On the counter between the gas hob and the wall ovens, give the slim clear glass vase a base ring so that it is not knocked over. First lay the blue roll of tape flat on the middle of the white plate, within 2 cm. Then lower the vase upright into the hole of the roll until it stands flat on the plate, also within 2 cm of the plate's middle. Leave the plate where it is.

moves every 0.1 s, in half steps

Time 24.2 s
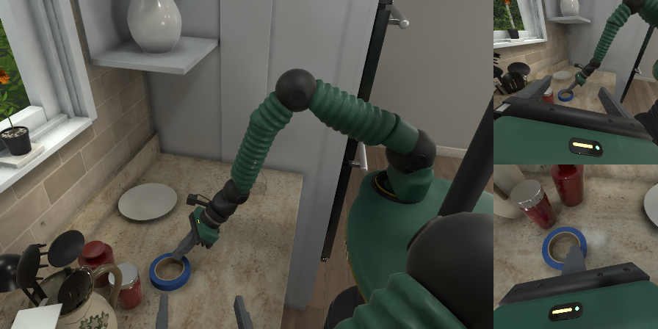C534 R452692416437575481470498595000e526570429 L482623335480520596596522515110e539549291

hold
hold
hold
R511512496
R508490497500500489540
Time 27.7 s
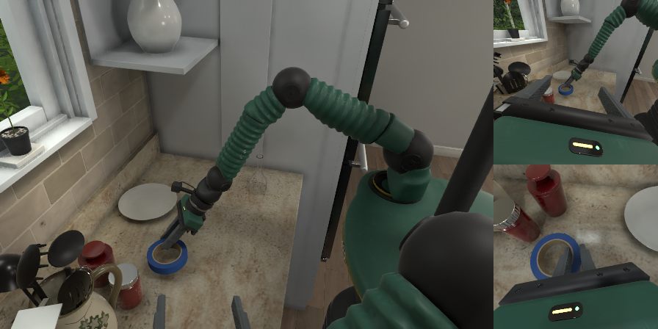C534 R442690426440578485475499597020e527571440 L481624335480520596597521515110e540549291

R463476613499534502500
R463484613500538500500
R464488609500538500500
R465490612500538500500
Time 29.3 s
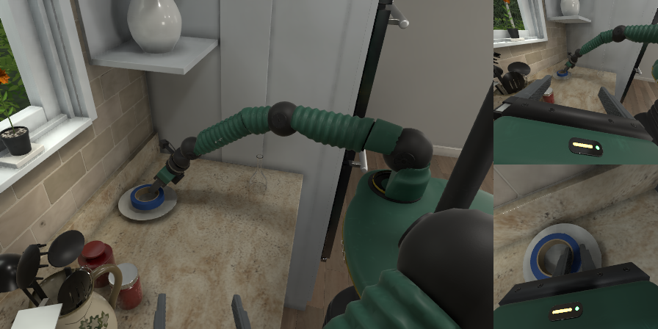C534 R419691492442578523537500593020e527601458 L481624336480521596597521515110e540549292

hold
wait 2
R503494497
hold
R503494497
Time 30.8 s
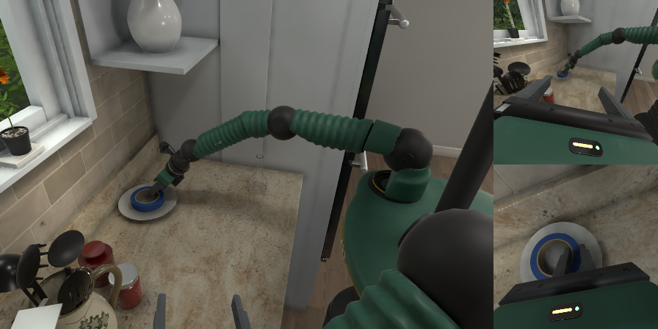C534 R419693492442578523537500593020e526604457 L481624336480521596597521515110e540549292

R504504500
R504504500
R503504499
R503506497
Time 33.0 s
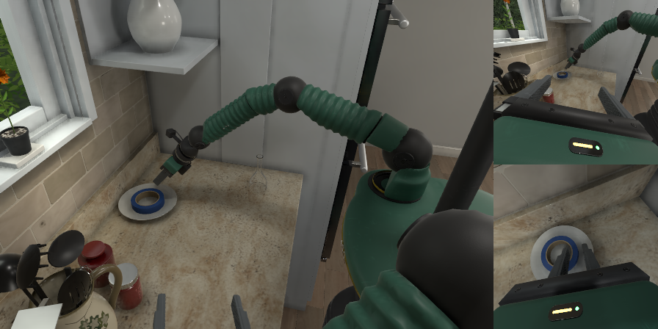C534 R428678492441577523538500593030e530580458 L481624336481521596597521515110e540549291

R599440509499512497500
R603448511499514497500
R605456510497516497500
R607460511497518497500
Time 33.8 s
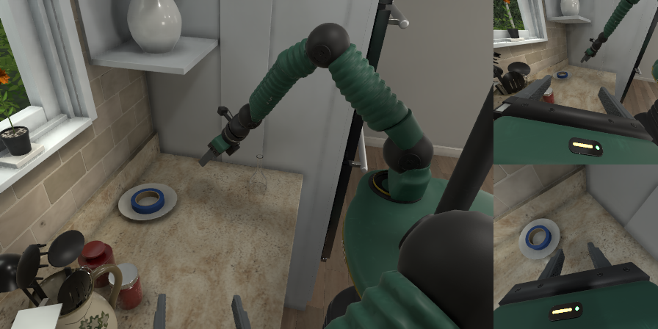C534 R468661496449579534557501582055e545547440 L481624336481520596597521515110e540549291

R614478514497518497500
R614482514497516497500
R614488514499516497500
R613492511500514496500
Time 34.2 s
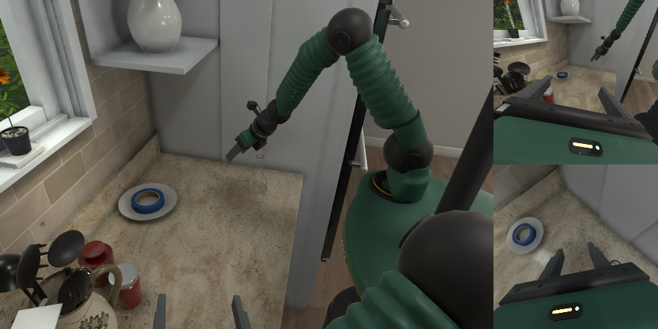C534 R495656499455580540567501574055e553539435 L481624336481521596597521515110e540549291

R605496510499510497500
R594500510
R577502508501502498500
R554504507
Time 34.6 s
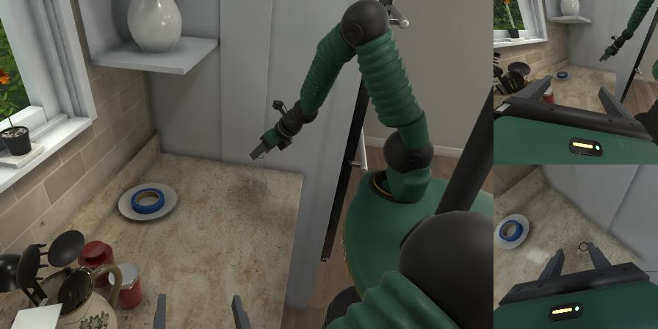C534 R514656501457580542570501571055e559535435 L481624336480521596597521515110e540549291

R531502503
hold
hold
hold
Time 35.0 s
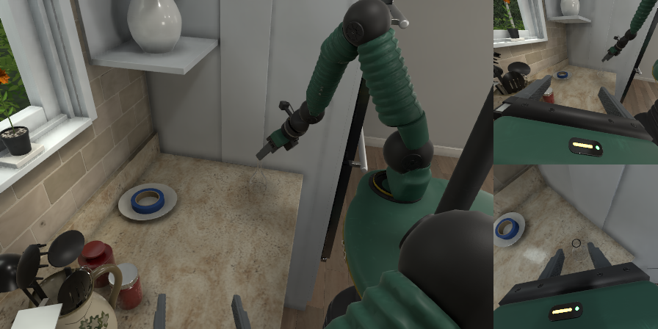C534 R518657501458580542570500571055e560535435 L481624336480521596597521515110e540549291

R502498501
hold
R503500503
hold
R501498503
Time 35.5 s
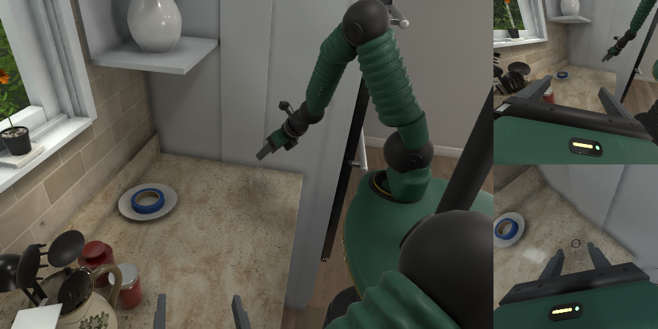C534 R518657502458580542571500571055e560535436 L481624336480521596597521515110e540549291

hold
hold
hold
R496522509
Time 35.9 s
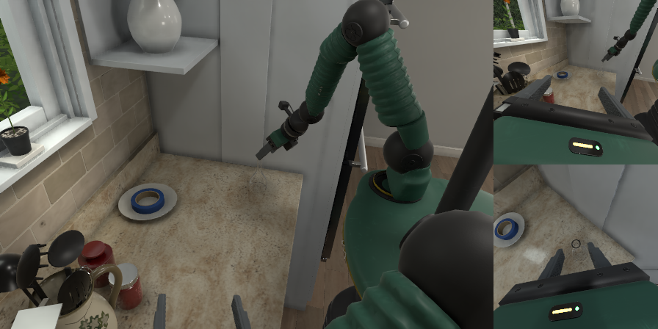C534 R518657502458580542571500571055e560535436 L481624336480521596597521515110e540549291

R487548518
R481566522
R481570522
R485558519
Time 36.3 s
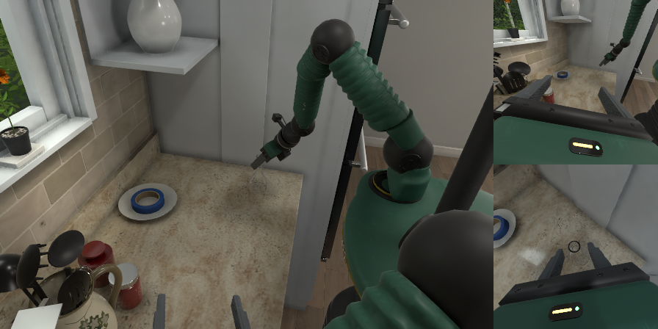C534 R514670506458581542571500571055e546546441 L481624336480521596597521515110e540549291

R492540514
R498520505
hold
hold
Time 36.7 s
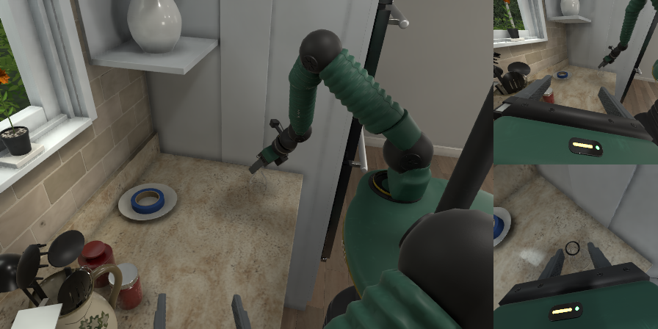C534 R512676507458580542571500571055e541552443 L481624336480521596597521515110e540549292

R502496501500500500460
R502496501500500500460
R502498501500500500460
R503498499500500500468
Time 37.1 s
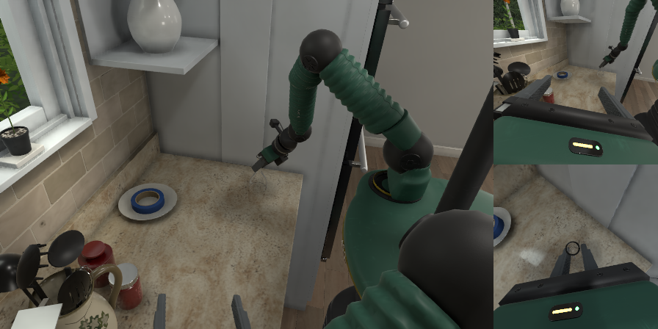C534 R512676508458580542570500571026e541552443 L481624336480521596597521515110e540549291

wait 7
R503496499
hold
hold
R486480496
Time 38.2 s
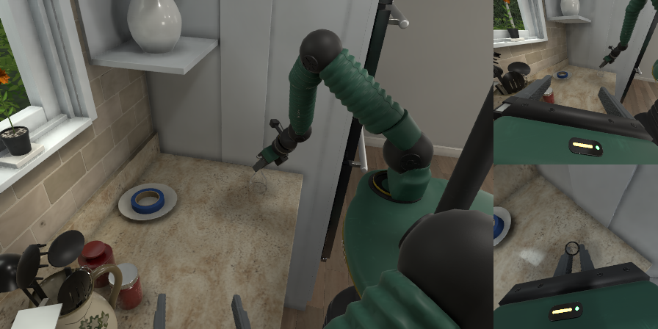C534 R512676507458581542570500571017e541551442 L481624336480521596597521515110e540549291

R465464491
R436462482500496500500
R410468475502492501500
R397474471501486503500
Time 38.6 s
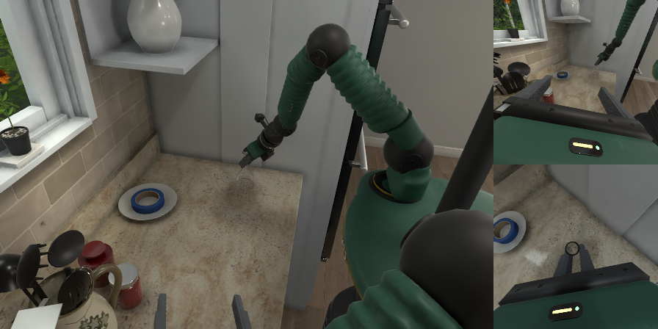C534 R497669503457580540568500574017e543548438 L481624336480521596596521515110e540549291

R390478471499482502500
R392482471499480502500
R392484471501480503500
R393486470501478503500
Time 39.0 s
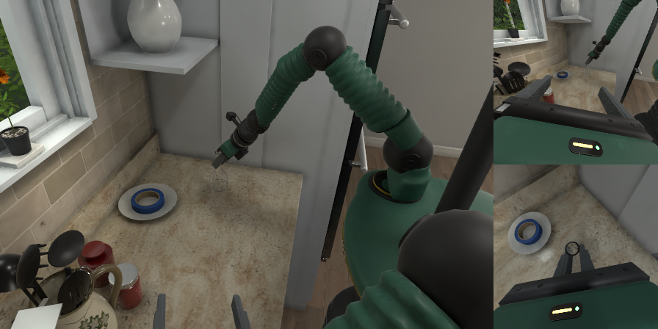C534 R473666497451580534557500582017e542549440 L481624336480521596597521515110e540549291

R394488468499478502500
R393488470499478502500
R392490471499478502500
R392490471499478502500
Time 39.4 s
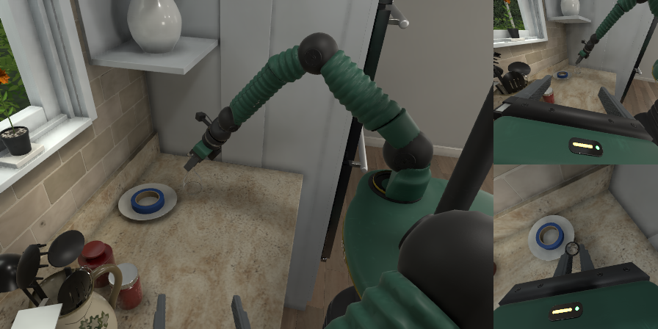C534 R450665491447581526543499590017e541555452 L481624336480521596597521515110e540549291

R392490471498478504500
R393492470498480504500
R393496470501484503500e459590519
R403498472501490503500e451590496
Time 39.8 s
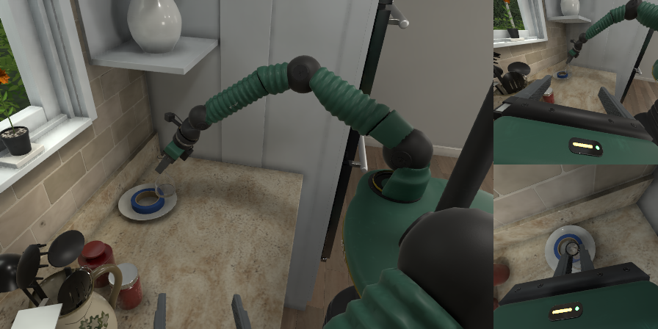C534 R427664485444581519532499595017e536572462 L481624336480521596596521515110e540549292

R417500474e450586480
R438502481e459574473
R460502486e468556473
R482498492e481532483
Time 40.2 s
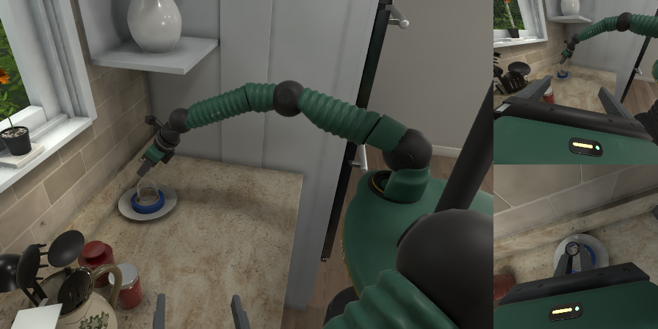C534 R415665482444580518531500595017e528586458 L481624336480521596597521515110e540549292

hold
hold
hold
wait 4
R505496498
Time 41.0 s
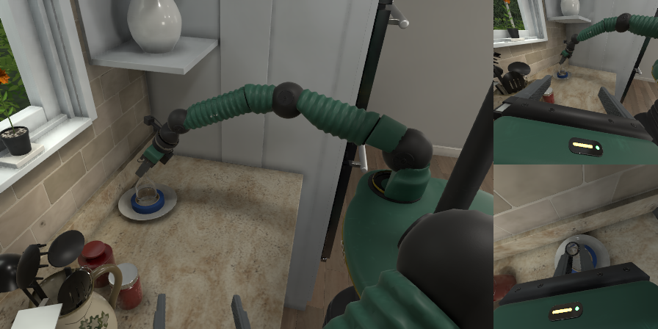C534 R415665481443580518531500595017e528587457 L481624336480521596597521515110e540549292

hold
R504496500
R504496500
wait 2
R504500500
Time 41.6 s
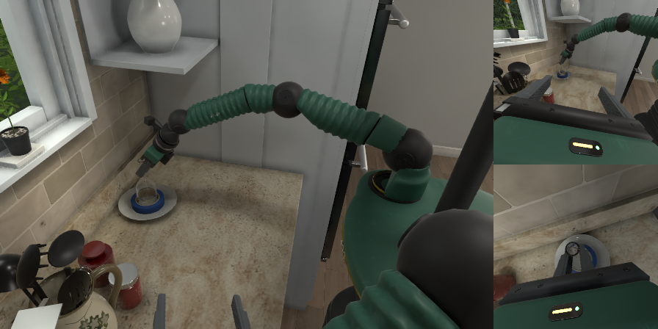C534 R415666481443580518531500595017e528587457 L481624336480521596597521515110e540549292

R503504499
R503506499
R503506499
R504504500
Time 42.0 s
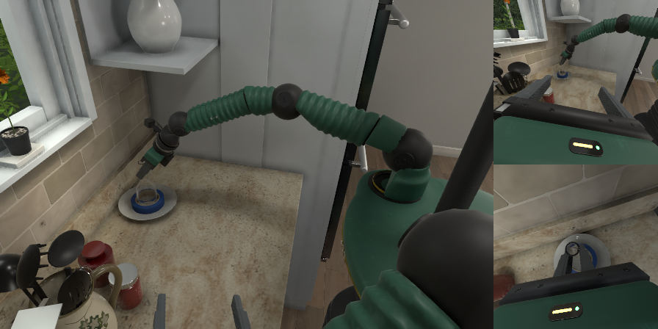C534 R415667481443580518531500595017e528588457 L481624336480521596597521515110e540549292

R504504500
R504504500
R503506499
R503506499
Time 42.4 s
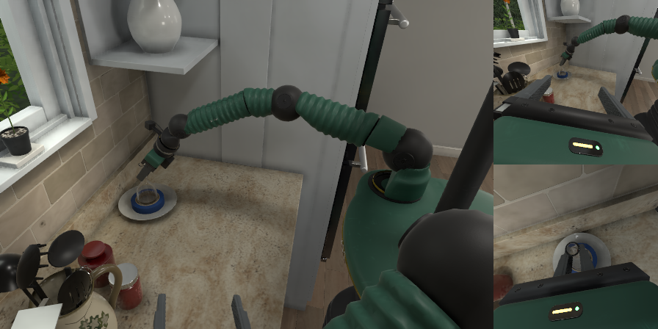C534 R415670481443580518531500595017e527589457 L481624336480521596597521515110e540549292

R503506499
R504506500
R504506500
R504506500
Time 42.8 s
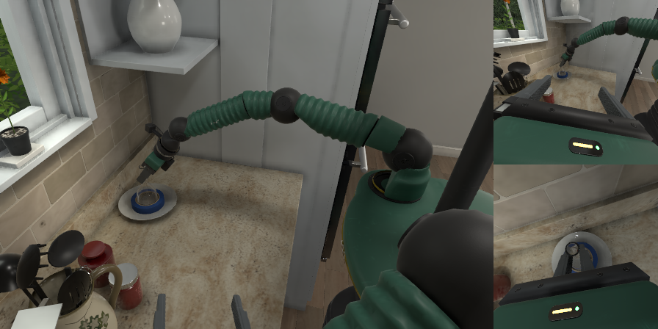C534 R415672481443580518531500595017e527591457 L481624336480521596597521515110e540549292

R504504500
R505504498
R505506498
R503506499
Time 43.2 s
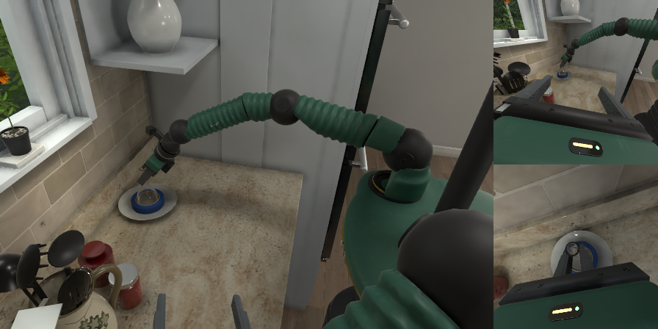C534 R415674481443580518531500595017e527592457 L481624336480521596597521515110e540549292

R503504499
R504496500
hold
hold
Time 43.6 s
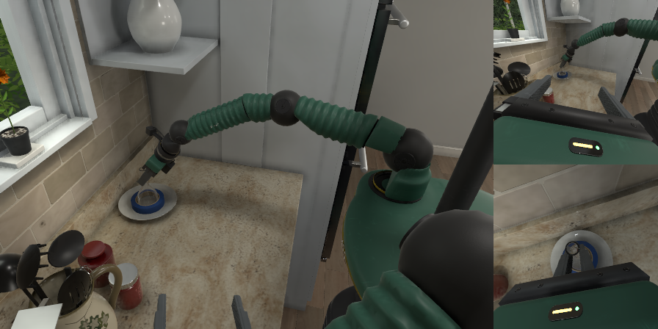C534 R415674481443580519531500595017e527592457 L481624336480521596597521515110e540549291

hold
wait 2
R503496499500500500529
hold
hold
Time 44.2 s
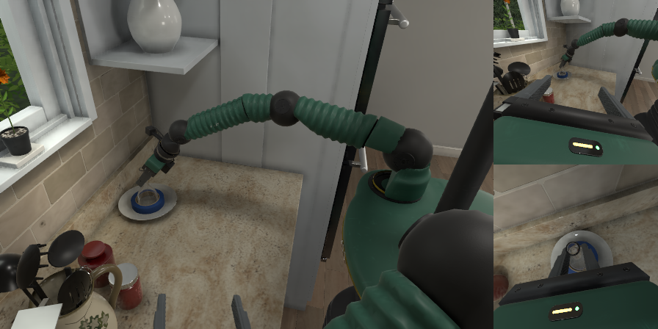C534 R415674481443580518531500595037e527593457 L481624336480521596597521515110e540549292

hold
R504496500
R515482496
R527462493
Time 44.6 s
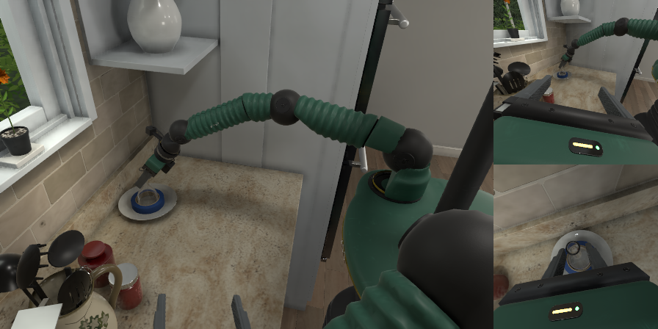C534 R415673481443580518531500595046e527590457 L481624336480521596597521515110e540549292

R543440487
R558428482
R571424479
R577430475
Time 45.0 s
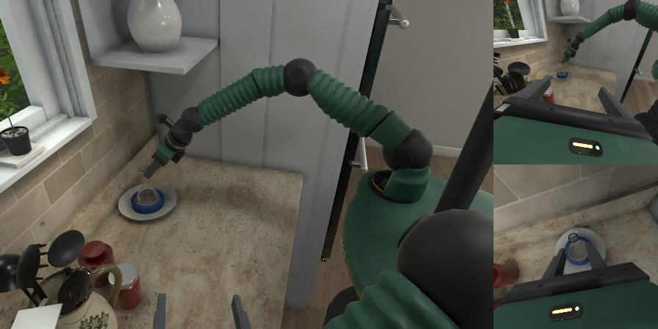C534 R426660478442580519531500595046e535569458 L481624336481521596597521515110e540549291

R576438477
R570446477
R558456482
R546468486
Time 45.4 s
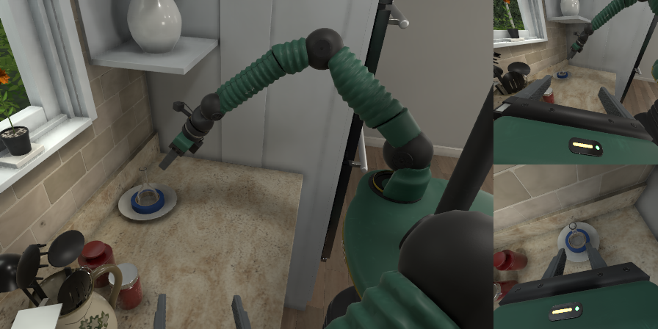C534 R439650473442580519531500595046e546552454 L481624336481520596597521515110e540549291

R528482491
R512492497
hold
hold
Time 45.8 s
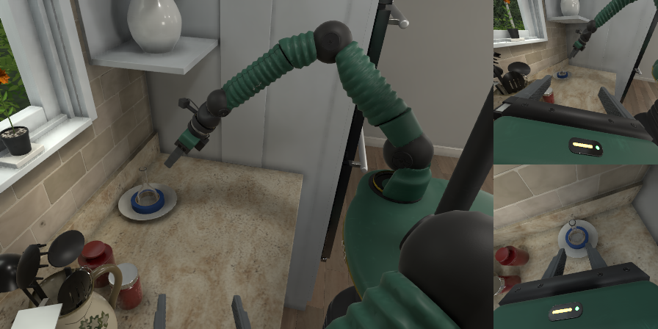C534 R443646472443580519531500595046e548549453 L481624336480521596597521515110e540549291

hold
hold
hold
R502496501
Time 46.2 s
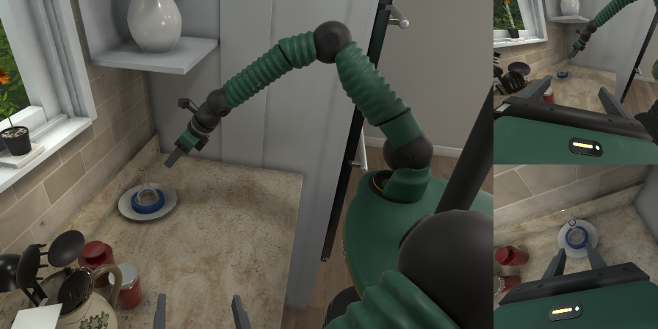C534 R443646472443580518531500595046e548549453 L481624336480521596597521515110e540549291

hold
hold
hold
R502496501
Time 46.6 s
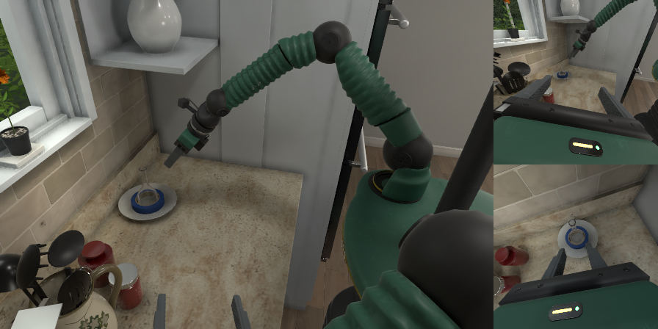C534 R443646472443580518531500595046e548549453 L481624336480521596597521515110e540549291

done
